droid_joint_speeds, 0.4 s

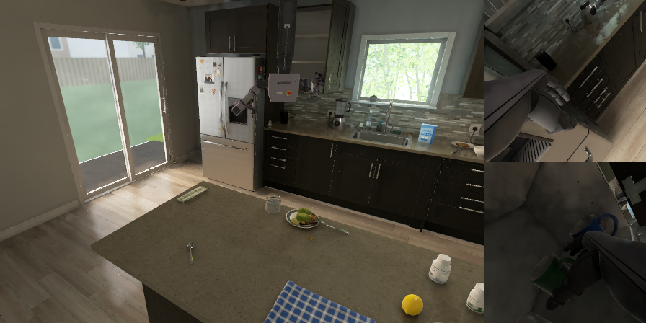R joints 64 22 61 143 60 -60, 793 -535 578, 94 -27 -21, -28 -96 0, 96, tips 15 -10 124, 26 103 125, 5 104 125, -16 104 122, -39 101 104. L joints -14 43 127 57 -65 -22, 399 303 195, 6 -6 -100, -70 71 -9, 35, tips 15 -21 125, 23 -72 125, 5 -72 125, -11 -40 66, -27 -38 60. Torso joints 682. Base. Camera -2660 102 852, 92 10 -37, 11 -99 0

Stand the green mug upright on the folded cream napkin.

[0.06, 0.01, -0.14, 0.02, -0.10, 0.00, 0.00, 0.000, 0.000, 0.000, 0.000, 0.000, 0.000, 0.000, 0.000, 0.000, 0.000, 0.000, 0.000, 0.000, 0.000, 0.000, 0.00, 0.00, 0.00, 0.00, 0.00, 0.00, 0.63, 0.000, 0.000, 0.000, 0.000, 0.000, 0.000, 0.000, 0.000, 0.000, 0.000, 0.000, 0.000, 0.000, 0.000, 0.000, 0.000, 0.000, 0.000, 0.000]
